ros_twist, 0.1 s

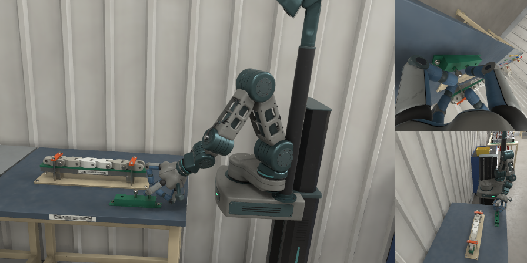R 422 144 69, 68 -29 -67, 62 -26 74, 26, tips 0 -22 128, 26 0 157, 0 23 128, -26 0 157. Base. Camera 302 1239 636, -3 -96 -29, -100 1 6

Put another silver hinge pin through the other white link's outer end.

twist: {linear: {x: 0.002, y: 0.003, z: -0.009}, angular: {x: 0.00, y: 0.00, z: 0.00}}
gripper: {position: 0.026}
thumb: {thumb_x: 0.000, thumb_y: 0.000, thumb_z: 0.000}
index: {index_x: 0.000, index_y: 0.000, index_z: 0.000}
middle: {middle_x: 0.000, middle_y: 0.000, middle_z: 0.000}
ring: {ring_x: 0.000, ring_y: 0.000, ring_z: 0.000}
cmd_vel: {linear: {x: 0.000, y: 0.000}, angular: {z: 0.00}}
